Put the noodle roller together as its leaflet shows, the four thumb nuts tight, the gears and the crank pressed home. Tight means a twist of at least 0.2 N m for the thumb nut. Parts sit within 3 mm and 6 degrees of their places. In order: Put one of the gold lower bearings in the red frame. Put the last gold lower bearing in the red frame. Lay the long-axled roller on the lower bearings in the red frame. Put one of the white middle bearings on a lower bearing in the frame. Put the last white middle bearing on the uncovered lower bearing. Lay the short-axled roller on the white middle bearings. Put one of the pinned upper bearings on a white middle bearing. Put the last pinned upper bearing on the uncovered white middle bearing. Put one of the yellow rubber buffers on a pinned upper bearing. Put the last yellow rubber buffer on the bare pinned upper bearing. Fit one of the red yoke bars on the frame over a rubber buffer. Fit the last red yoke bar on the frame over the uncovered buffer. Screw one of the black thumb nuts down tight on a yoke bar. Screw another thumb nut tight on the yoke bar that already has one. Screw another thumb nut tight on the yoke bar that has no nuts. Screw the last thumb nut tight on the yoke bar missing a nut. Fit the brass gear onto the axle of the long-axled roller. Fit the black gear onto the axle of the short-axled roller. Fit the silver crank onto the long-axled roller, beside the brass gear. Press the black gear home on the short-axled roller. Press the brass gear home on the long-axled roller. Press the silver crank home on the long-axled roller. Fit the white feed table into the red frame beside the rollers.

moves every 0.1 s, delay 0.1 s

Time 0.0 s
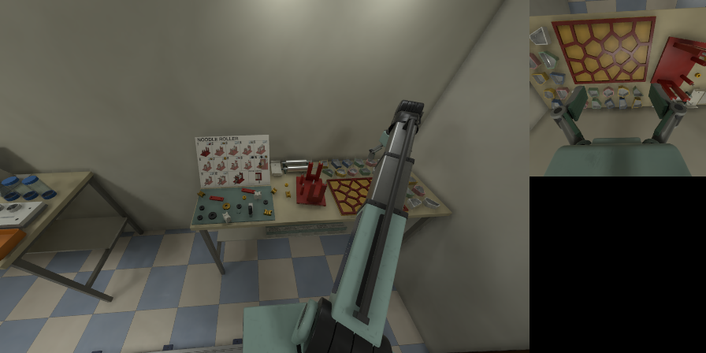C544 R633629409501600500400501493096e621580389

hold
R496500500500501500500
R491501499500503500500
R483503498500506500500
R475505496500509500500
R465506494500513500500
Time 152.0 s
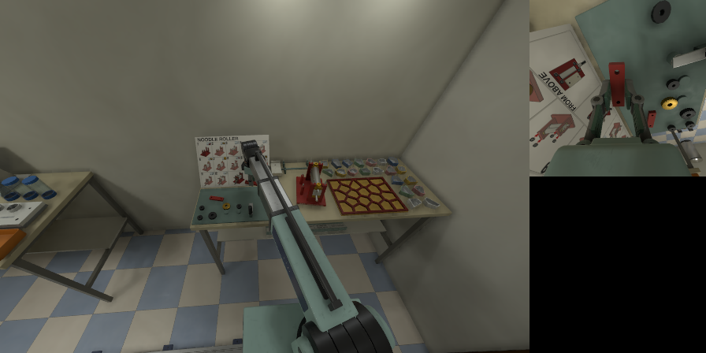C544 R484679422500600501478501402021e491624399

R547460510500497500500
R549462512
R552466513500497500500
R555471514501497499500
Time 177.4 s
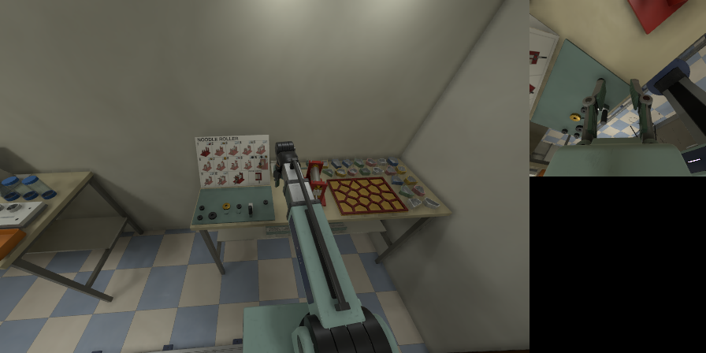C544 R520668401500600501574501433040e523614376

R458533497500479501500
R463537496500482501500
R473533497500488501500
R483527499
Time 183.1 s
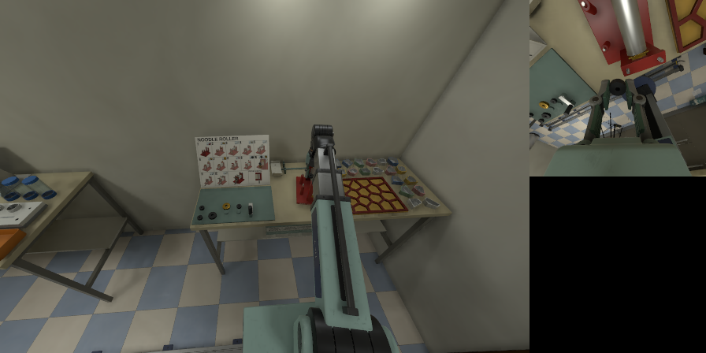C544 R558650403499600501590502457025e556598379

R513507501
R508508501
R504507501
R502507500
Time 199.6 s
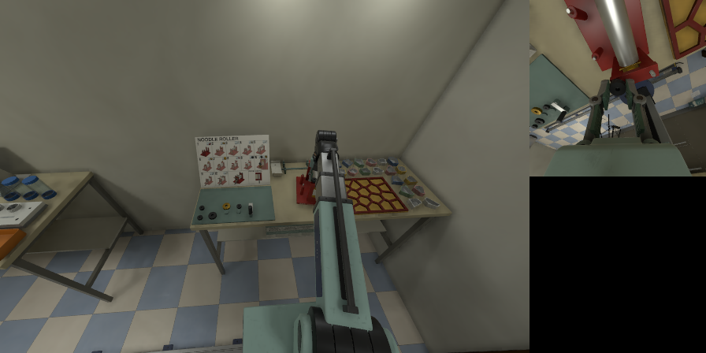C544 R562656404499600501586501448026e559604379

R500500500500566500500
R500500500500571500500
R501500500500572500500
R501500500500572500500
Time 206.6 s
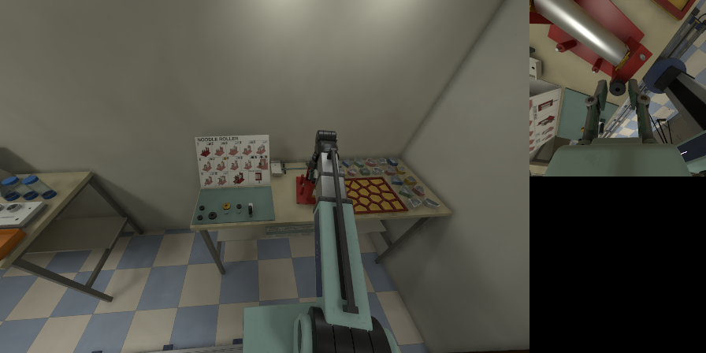C544 R562656404499600501569501428035e559604380

R500500500500459500500
hold
R500500500500489500500
hold
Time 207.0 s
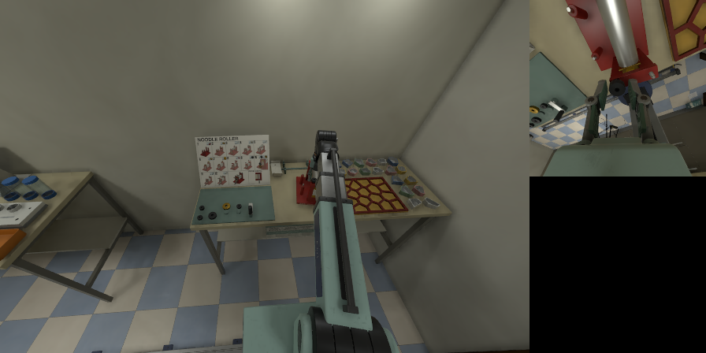C544 R562656404499600500593501462035e559604380

R500500500500499500479
hold
hold
hold
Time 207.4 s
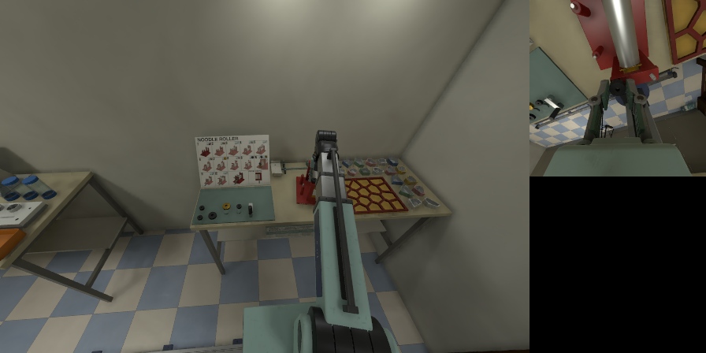C544 R562656404499600500594501466026e559604380

R501500500500506500500
R500500500500516500500
R500500500500532500500
R500500500500549500500
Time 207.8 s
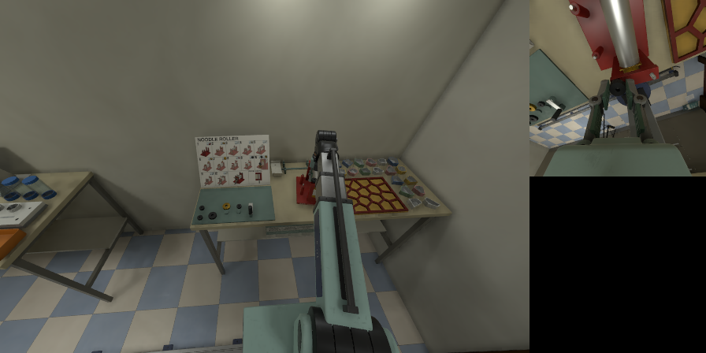C544 R562656404499600500591501458026e559604380

R500500500500562500500
R500500500500569500500
R500500500500571500500
R500501500500572500500
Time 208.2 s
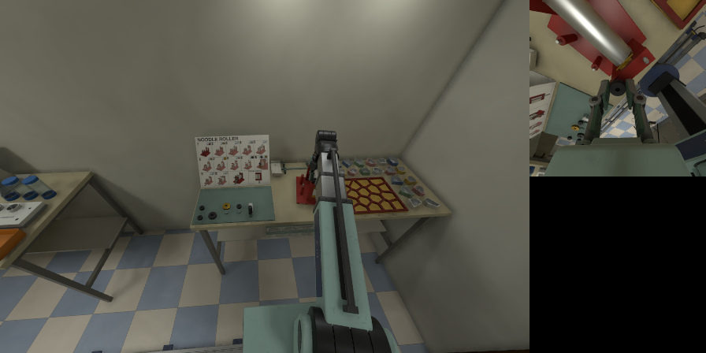C544 R562656404499600501556501417026e559604380

R500501500500572500500
R500501500500572500500
R500501500500572500500
R500500500500573500500
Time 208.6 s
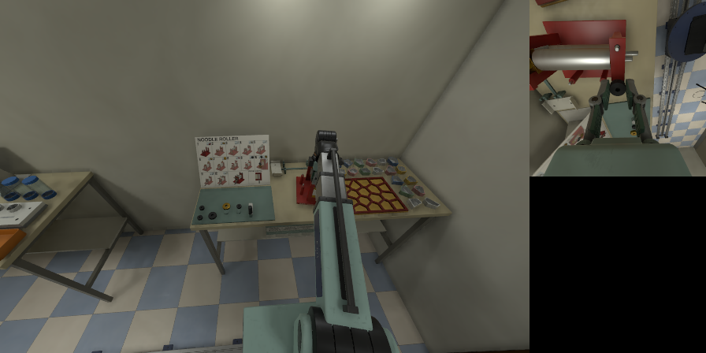C544 R562656404500600501473501404026e559604380

R500501500500573500500
R500501500500573500500
R500501500500572500500
R500501500500572500500
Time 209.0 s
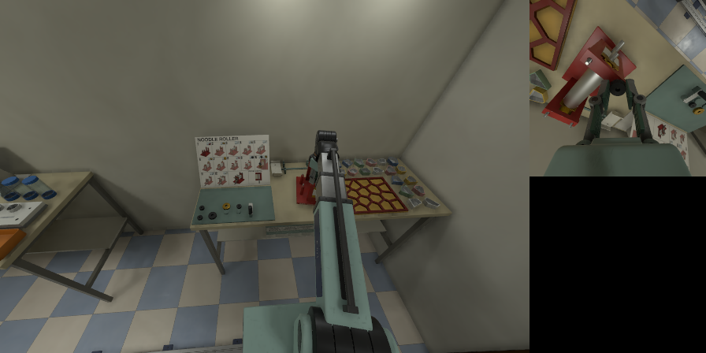C544 R561656404501600501413501451026e559604380

R500501500500572500500
R500501500500573500500
R500501500500573500500
R500501500500573500500
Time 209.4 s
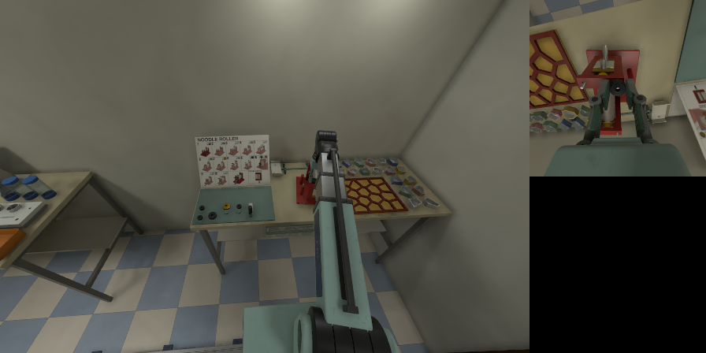C544 R561656404501600500401501516026e559604380

R500501500500572500500
R500501500500572500500
R500501500500572500500
R500501500500573500500
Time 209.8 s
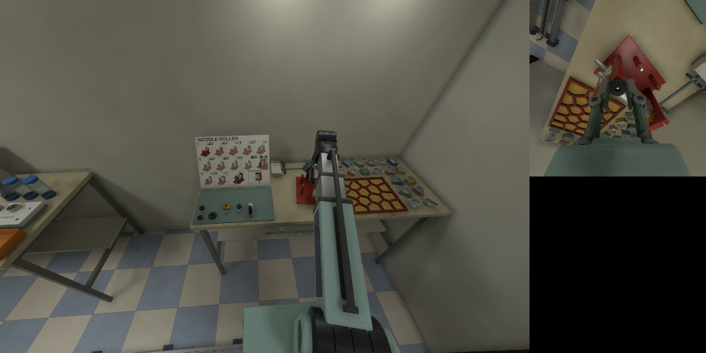C544 R562656404501600499441501581026e559604380

R500501500500573500500
R501501500500573500500
R501501500500572500500
R501501500500572500500
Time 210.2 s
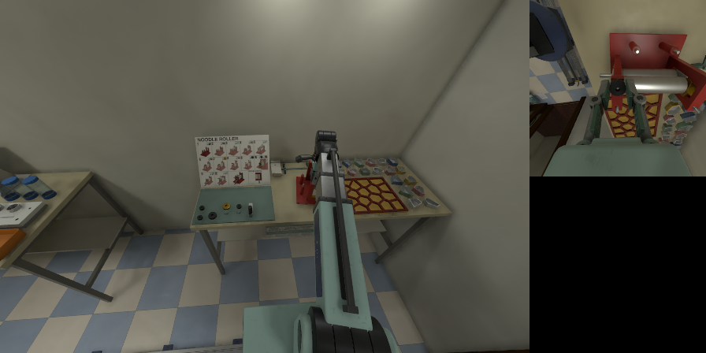C544 R562656404500600499515501599026e558604380

R500501499500572500500
R500501499500573500500
R500501499500567500500
R500501500500557500500
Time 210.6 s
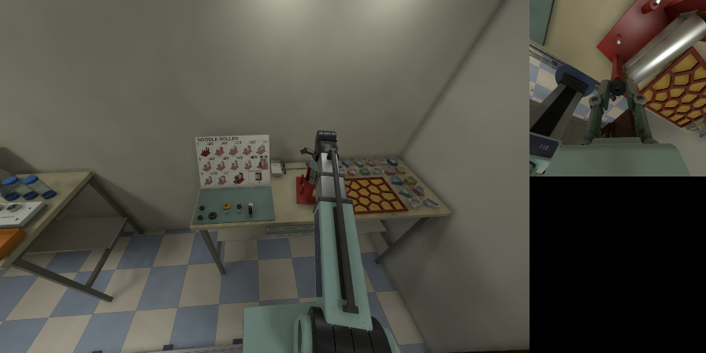C544 R562656404499600499585501553026e559604380

R500501500500541500500
R500501500500524500500
hold
hold
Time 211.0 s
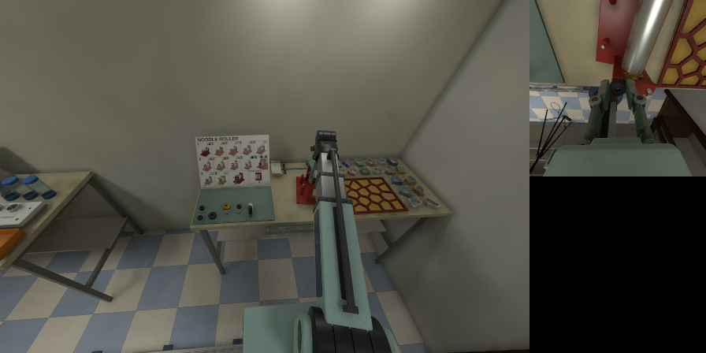C544 R562656404499600500599501511026e558604380

hold
hold
R500501500500500500514
R500501500500499500509
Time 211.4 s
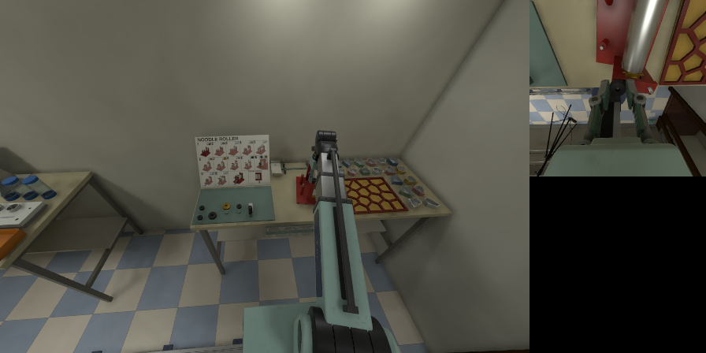C544 R562656404499600500600501509026e558604380

hold
hold
R500500500500498500500
R500500500500489500500
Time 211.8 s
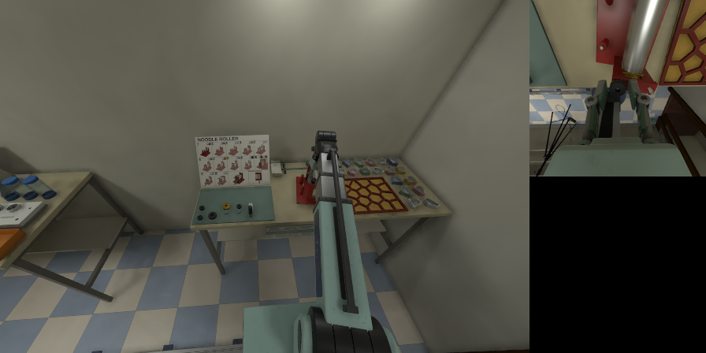C544 R562657404499600500599501510035e558604380

R500500500500477500500
R500500500500459500500
R500500500500445500500
R500500500500435500500
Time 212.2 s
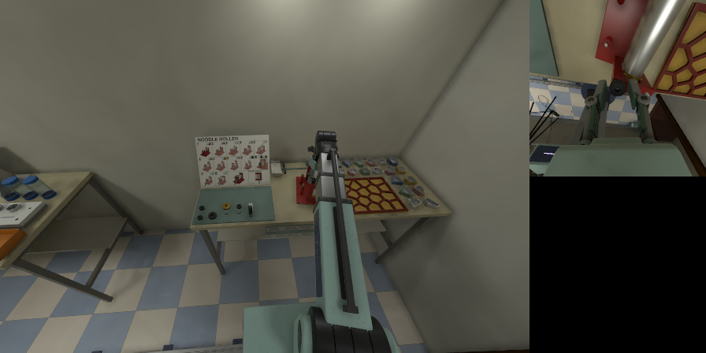C544 R562657404499600500593501536035e558604380

R500500500500430500500
R500500500500428500500
R500499500500427500500
R500499500500428500500
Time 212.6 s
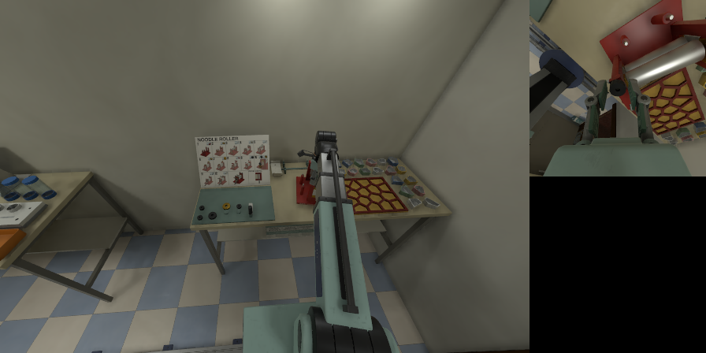C544 R562657404500600499545501589035e558604380

R500499500500428500500
R500500500500428500500
R500501500500427500500
R500501500500427500500
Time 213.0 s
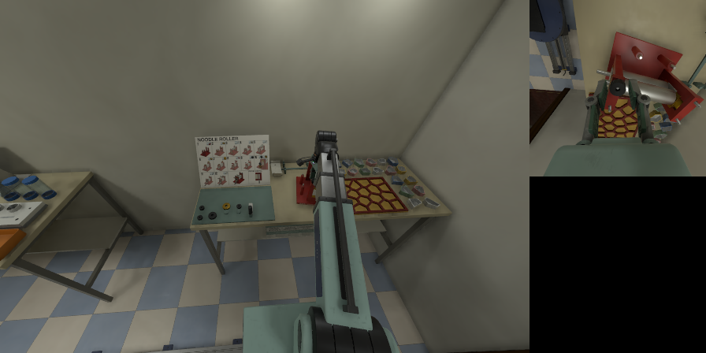C544 R562657404500600499469501595035e558604379

R500501500500427500500
R500500500500428500500
R500500500500428500500
R500500500500428499500
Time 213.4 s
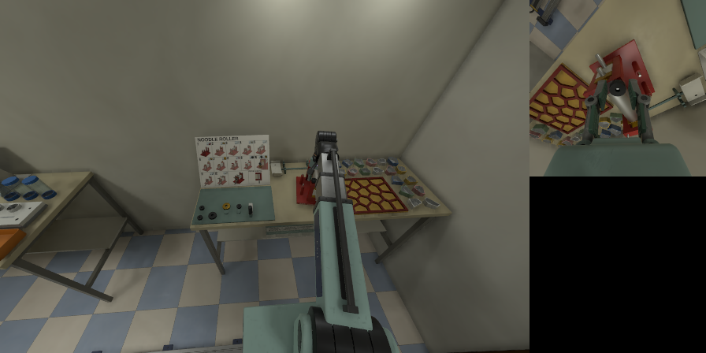C544 R561657404501600500411501546035e559604379

R500500500500427499500
R500500500500427499500
R500500500500427500500
R500500500500428500500
